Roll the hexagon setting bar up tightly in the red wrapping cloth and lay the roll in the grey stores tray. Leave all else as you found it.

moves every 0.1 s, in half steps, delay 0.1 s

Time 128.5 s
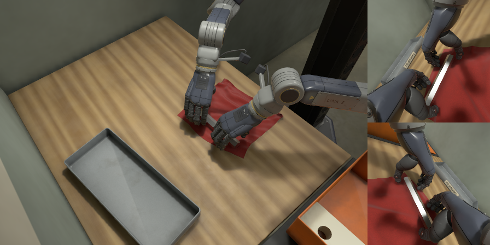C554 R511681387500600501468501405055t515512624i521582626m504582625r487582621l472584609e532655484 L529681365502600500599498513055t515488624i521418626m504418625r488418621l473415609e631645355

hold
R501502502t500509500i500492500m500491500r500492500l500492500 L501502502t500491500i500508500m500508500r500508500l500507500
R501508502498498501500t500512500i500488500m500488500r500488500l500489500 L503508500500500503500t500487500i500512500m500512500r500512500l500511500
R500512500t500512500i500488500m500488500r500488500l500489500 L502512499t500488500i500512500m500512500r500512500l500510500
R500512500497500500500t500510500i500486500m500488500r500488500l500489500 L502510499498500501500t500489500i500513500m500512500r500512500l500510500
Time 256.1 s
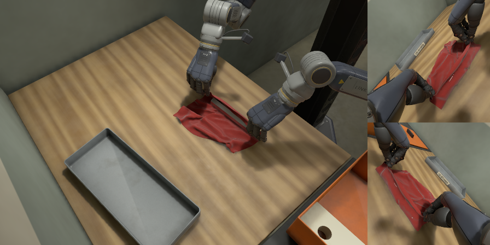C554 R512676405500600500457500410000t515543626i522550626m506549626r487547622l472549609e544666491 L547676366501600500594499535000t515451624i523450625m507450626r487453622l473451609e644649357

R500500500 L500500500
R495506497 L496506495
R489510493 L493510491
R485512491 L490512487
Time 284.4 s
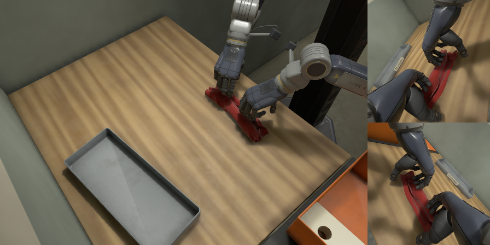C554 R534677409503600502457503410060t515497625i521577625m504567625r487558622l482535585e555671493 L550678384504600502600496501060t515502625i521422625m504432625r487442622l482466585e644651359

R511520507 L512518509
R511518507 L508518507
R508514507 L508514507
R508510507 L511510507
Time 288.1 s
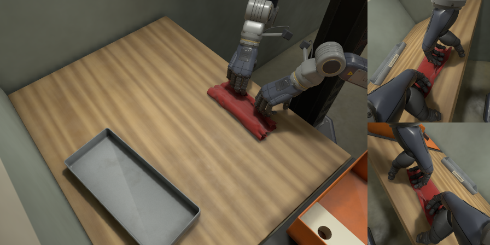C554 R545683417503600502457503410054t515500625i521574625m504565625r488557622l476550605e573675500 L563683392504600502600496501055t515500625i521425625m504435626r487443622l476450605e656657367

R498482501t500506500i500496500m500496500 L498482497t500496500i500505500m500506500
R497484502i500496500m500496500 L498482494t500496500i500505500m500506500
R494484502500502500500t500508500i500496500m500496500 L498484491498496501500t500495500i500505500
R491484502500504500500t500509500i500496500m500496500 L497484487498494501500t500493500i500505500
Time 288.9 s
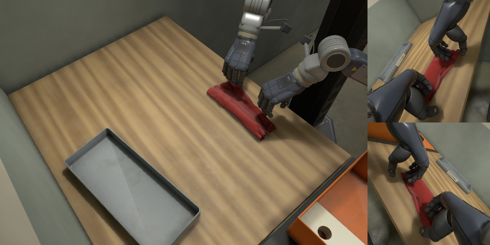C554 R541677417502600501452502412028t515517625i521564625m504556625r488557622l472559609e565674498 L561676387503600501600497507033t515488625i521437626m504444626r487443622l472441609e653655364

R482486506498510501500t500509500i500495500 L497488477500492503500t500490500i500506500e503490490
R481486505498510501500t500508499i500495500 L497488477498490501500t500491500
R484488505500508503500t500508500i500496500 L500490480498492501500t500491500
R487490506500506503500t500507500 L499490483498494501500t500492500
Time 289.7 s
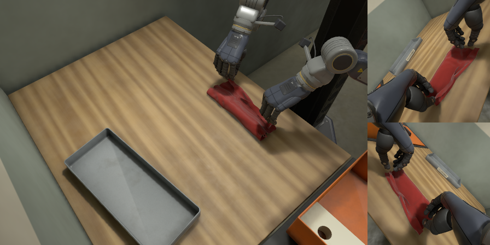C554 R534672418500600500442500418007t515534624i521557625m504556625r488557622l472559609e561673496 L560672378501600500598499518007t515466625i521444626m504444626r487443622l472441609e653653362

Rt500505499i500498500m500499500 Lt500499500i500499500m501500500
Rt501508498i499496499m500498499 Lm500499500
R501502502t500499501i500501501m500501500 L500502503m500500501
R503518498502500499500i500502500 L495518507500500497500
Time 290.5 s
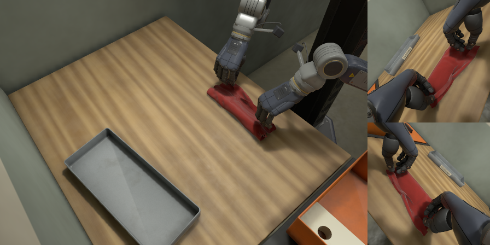C554 R535679417502600502442503418004t515537624i521556625m504556625r488557622l472559609e565674497 L558679380504600502598496518004t515463625i521443625m504444626r487443622l472441609e651655363

R503524500 L499526506
R501512502500500500500 L501514502500500500500
R501504502
Lm500498500
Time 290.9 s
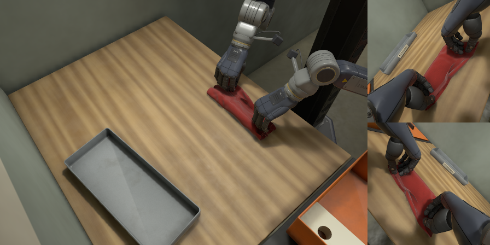C554 R536684417503600502442503418004t515537624i521556625m504557625r488557622l472559609e570675499 L557684381505600502598495518003t515463625i521443625m504445625r487443622l472441609e652657366

hold
Lm500497501r500500499
Lm500496501
R501500502
R501504502 L501502502r500499500
R501506502 L501504502
R500506503 Lm499497502r500499501
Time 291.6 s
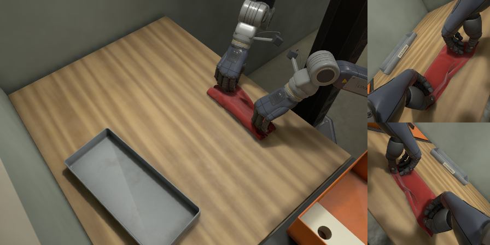C554 R536685416503600502442503418004t515537624i521556625m504556625r488557622l472559609e570675499 L557684381505600502598495518004t515463625i521443625m504444624r487443621l472441609e652657366

L500504500
Li500501500m499497502
L500504500m500497501
hold
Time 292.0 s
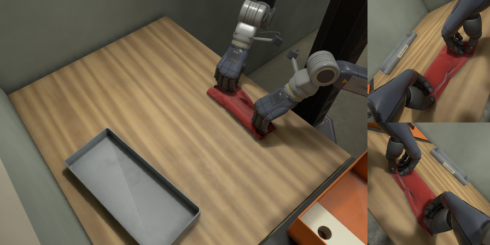C554 R536685417502600502442503418004t515537624i521556625m504556625r488557622l472559609e570675499 L557685381504600502598495518004t515463625i521443625m504444625r487443622l472441609e652657366

hold
Rm499500500
Rt498483500 Lt499500499
Rt497476501
Rt495467502 Lr500501500
Rt496476502
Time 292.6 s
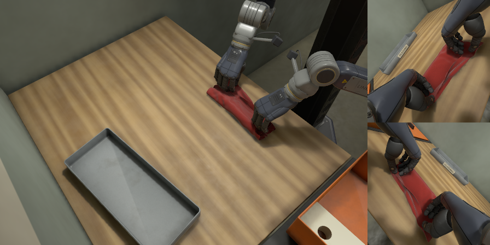C554 R536685416502600502442503418015t513525624i521555625m503555625r488557622l472559609e570675499 L557685380504600502598495518004t515463624i521444625m504444625r487443622l472441609e652657366

Rt497480501
Rt497482498 Lt500500501
R502506503t497480497 Lt500501501i500501500m500498501r500502500l500502500
Rt497483496 Lt501496499i500503499m500501500r500506500l500506500
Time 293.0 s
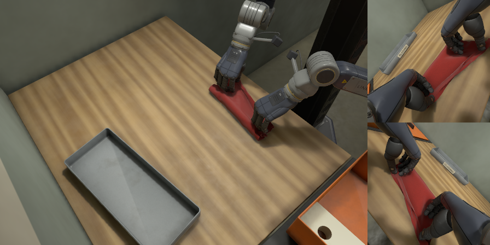C554 R536685416503600502442503418041t509499625i521555625m503555625r488557622l472559609e570675499 L557685381504600502598495518004t515463624i521444625m504443625r487444622l472442609e652657366

Lt501493497i500505498m500503499r500506500l500507500
Lt501495498i500504499
Lt500499500i500501500m500501500
Li500501500r500501500
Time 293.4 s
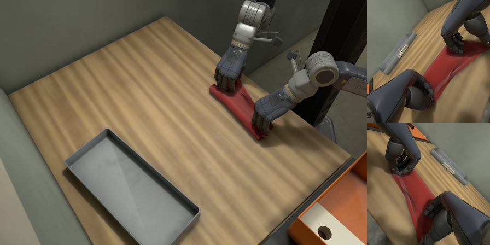C554 R536685416502600502442503418051t507489623i521555625m503556625r488557622l472559609e570675499 L556685380505600502598495518000t515459623i521447625m504446625r487450622l472448609e652657366

hold
Lt498514501
Lt498521502
Lt496530503
Lt495528501
Lt496521500
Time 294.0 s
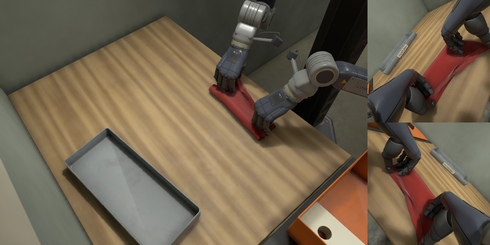C554 R536685416502600501442503418051t507489623i521555625m503556625r488557622l472559609e570675499 L557685380505600502598495518015t513478625i521448624m504446625r487450622l472448609e652657366

Lt497517498
Lt498512498i500499500
Lt498511498
Lt499509498
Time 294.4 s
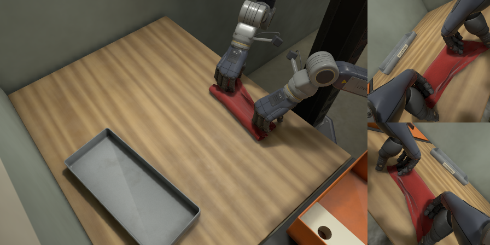C554 R536685416502600501442503418051t507489623i521555625m503556625r488557622l472559609e570675499 L557685380505600502598495518040t509502625i521448624m504446625r487450622l472448609e652657366

hold
hold
R502496503t508508502i500508501m501508501r500507500l500507500 L501496502t508493502i500490501m500491501r500487500l500490501
R502488503t508515502 L501492502t508485502l500487500
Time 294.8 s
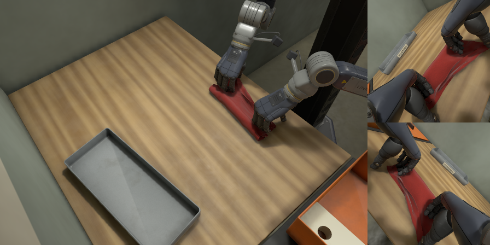C554 R536685416502600501442503418051t507489623i521555625m503556625r488557622l472559609e570675499 L557685380505600502598495518049t507511623i521447624m504446625r487450622l472448609e652657366

R502480503t506514501 L500488503t506486501
R502478506500502500500t502511500i500502500m500502500 L500486503t502489500m500497500
R505482509500506500500t500511500 L501486502t500490500
R504488512500508500500t500514500 L501488502t500485500
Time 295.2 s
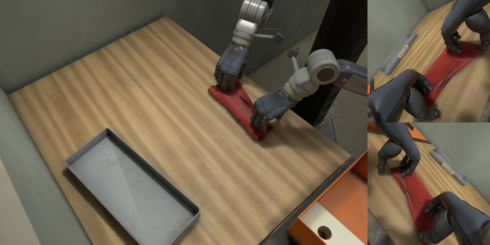C554 R536682417503600502442503419044t515505624i521563626m504563626r487564622l472565609e568674498 L557683380505600502598495518043t515495625i521438625m504438625r487438622l472436609e651657365

R508494517498512501500t500517500 L501488502t500482500
R510496523498516501500t500517500 L503488500t500482500
R513498526500518503500t500508499i500498499m500499499 L507490499500500503500t500494500i500501500r500502500l501502500
R511498527500518503500t501517495i500491497m500495498 L510494497497500505500t501491498i500505499m500502500r500503500l500504500
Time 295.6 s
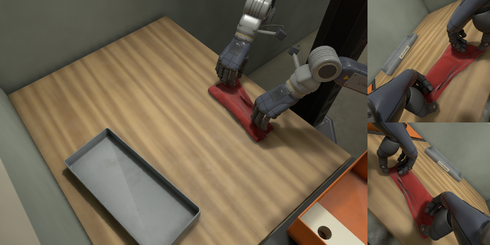C554 R537680420502600501434502424026t515522625i521563626m504563626r487564622l472565609e571675499 L557680380505600502598495518024t515477625i521437625m504438625r487437622l472436609e650656364

R511498527498518501500t500503500i500500499m500500499 L509498498497500505500t500495500i500501500m500499500r500499500l500499500
R510500525500518500500t501511498i500497499m500498499 L507500499498500504500t500491498i500503499m500501499l500498500
R510500523501516502500t501515496i499495498m500497499 L507502499497500502500t501485496i500505498m500503499
R508500519500512503500t500499501i500502501m500501501 L504504499t500500501i500498500m500499500
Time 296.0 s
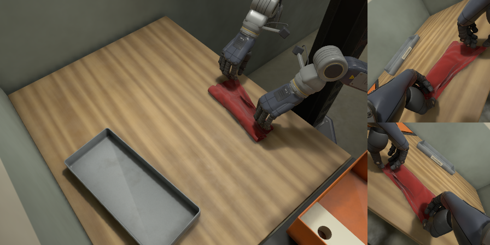C554 R540680426501600500424501435013t515533623i521560624m504561624r487564622l472565609e579675502 L558680379501600501598498518015t515469624i521440625m504438625r487438622l472436609e654657366

R506502513498508501500t499492503i500506502m500503502 L503504500t500504502i500496501
R505506509500506500500 L503504500
R502508506 L501504502
R502510503m500501500 L501504502
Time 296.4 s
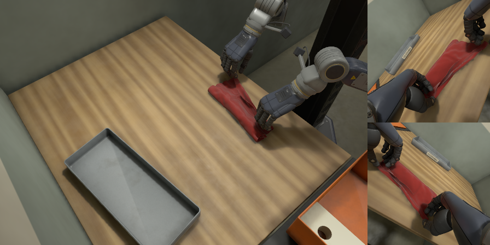C554 R541680429500600500420500440016t515532624i521562625m504563625r487564622l472565609e584675504 L559681379501600500598499518015t515468625i521438625m504437625r487437622l472435609e655657367

L501504502
hold
hold
hold
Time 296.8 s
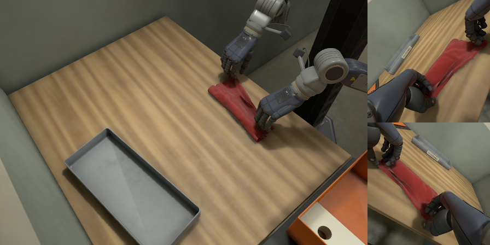C554 R541681429500600500420500440018t515530625i521563625m504563626r487564622l472565609e586675504 L559682379501600500598499518016t515468625i521438625m504437625r487437622l472435609e656658367

R497502500 L497500500
R495504497 L493500498
R495506494 L492502496
R496506495 L492504496
R498504497 L494504499
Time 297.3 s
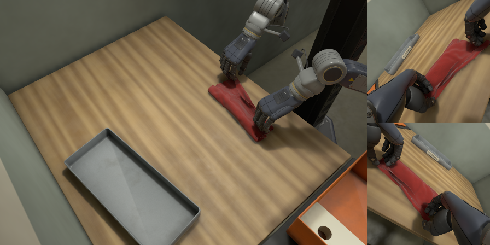C554 R540682428500600500420500440018t515530625i521563625m504564626r487564622l472565609e585675504 L558682378501600500598499518016t515468625i521438625m504437625r487437622l472435609e654657367

R497506500 L497504500
R500506500 L498506501m500500501
R500506500 L500506500
R500506500 L501506502
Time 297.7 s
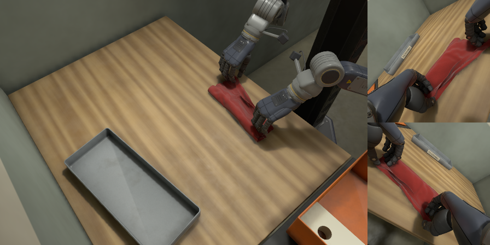C554 R540684427500600500420500440018t515530625i521563625m504564626r487564622l472565609e585675504 L557683378501600500598499518015t515468625i521438625m504438625r487437622l472435609e654658367

R500506503 L501508502
hold
R501502502
Lm500498500
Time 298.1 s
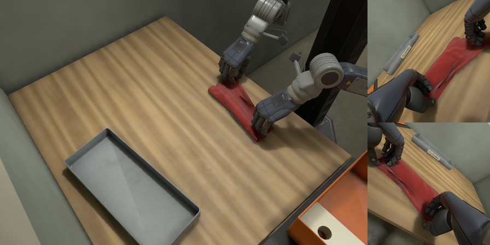C554 R540685427500600500420500440018t515530625i521563625m504563625r487564622l472565609e586675504 L557684378501600499598499518015t515469625i521438625m504439625r487437622l472435609e655658367

Rt500500499 Lm500498501
Rt500502499m500499500r500499500 Lt500498500m500499501r500502500l500501500
Rt500506500i500495500m500495500r500495500l500496500 Lt500494499i500504500m500504500r500506500l500505500
Rt500504500 Lt500494500m500505500
Rt500504500i500495500m500495500r500494500l501495500 Lt500495500i500505500m500505500r500506500l500505500
Rt500505500i500495500m500495500r500494500l501495500 Lt500496500i500505500m500505500r500506500l500505500
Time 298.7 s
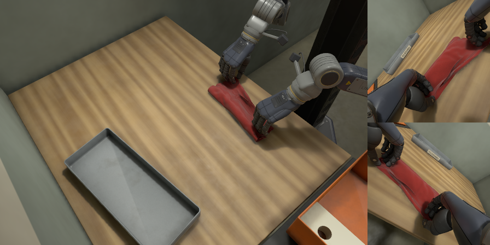C554 R539685427500600500420500440011t515534624i521560625m504559625r487560622l472563609e586675504 L557685378501600499598499518008t515464624i521441625m504442625r487441622l472439609e655658367

Ri500495500m500495500r500494500 Lt500495500i500505500m500505500r500506500l500505500
Rt500505500i500495500m500495500r500494500l500496500 Lt500495500i500505500m500505500r500506500l500505500
Rt500506500i500494500m500495500r500494500l500496500 Lt499494500i500506500m500505500r500506499l500505500
Rt500507500i500494500m500494500r500494500l500496500 Lt499493499i500506499m500506499l500505500
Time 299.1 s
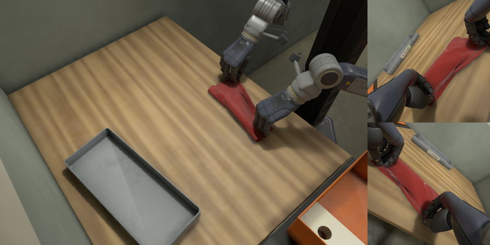C554 R539685427500600500420500440003t515537625i521555626m504555626r487553622l473558609e586675504 L557685378501600500598499518000t516460625i521445626m504447626r487448622l472445609e655658367

Rt500507500i500493499m500495500l500496500 Li500507498l501505500
Rt500505499i500495499l500495500 Lt501488496i499507498
Rt501518493i499488496m501495497l500495500 Lt502476490i499511496m501507496r500501500
Rt503533486i498481492m501490495 Lt504465482i498517492m501511494
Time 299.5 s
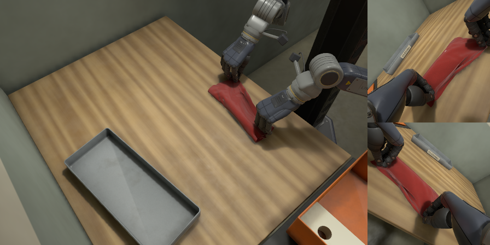C554 R539685427500600500420500440000t515539626i521552626m504551626r487547622l472552609e586675504 L557684378501600500598499518000t515459626i521451625m504449627r487452621l472451609e654658367

Rt504542480i497477489m501488494 Lt504464481i498519491
Lm501512494
Lt505467483
Rt505539481
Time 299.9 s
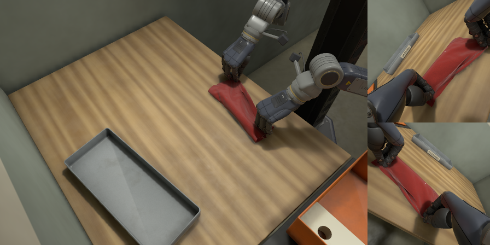C554 R540685427500600500420500440000t514541626i521551626m504550626r487547622l472549609e586675504 L557684378501600500598499518000t514454624i521449626m503449626r487453621l473451609e654658367

hold
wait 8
R500494503 L501490502
R498484501 L501482502
R497478500 L502480503
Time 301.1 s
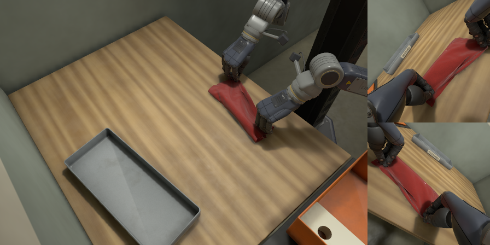C554 R540684427500600500420500440000t514542626i521551626m504550626r487547622l472549609e585675504 L557684378501600500598499518000t513452624i521449626m502449627r487453621l473451609e654658367

R498476501 L502478503
R500476500 L504476502
R500478500 L504478502e496488485
R498480501 L502480503
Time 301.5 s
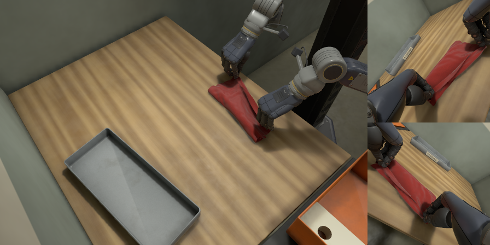C554 R539679427500600500420500440000t514542626i522551626m504550626r487547622l472549609e579675502 L557679378501600499598499518000t513452623i521448626m502449627r487453621l473451609e653657365

R499482498 L502482503
R500488500
hold
hold
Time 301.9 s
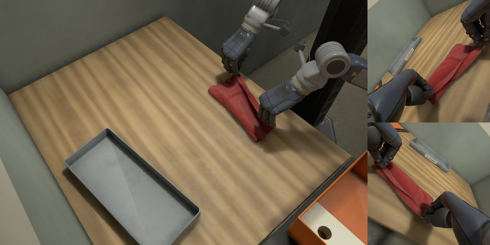C554 R538676426500600500420500440000t514542626i522551626m504550626r487547622l472549609e574675500 L558676378501600500598499518000t513452623i521448626m502449627r487453621l473451609e652655363

hold
R492480496 L505478503
R484460492 L508456507
R479454489 L504448505
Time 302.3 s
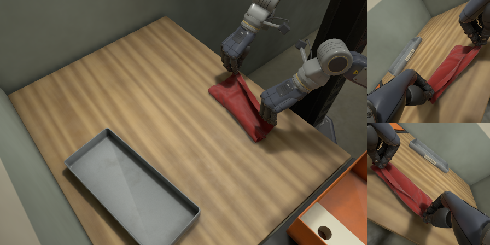C554 R537673426500600500420500440000t514542626i522551626m504550626r487547622l472549609e571675499 L558672379501600500598499518000t513452623i521448626m502449627r487453621l473451609e652654363

R476454486e419476465 L498446501
R474454483 L489448493
R468458482 L476452486
R466464479 L468460479
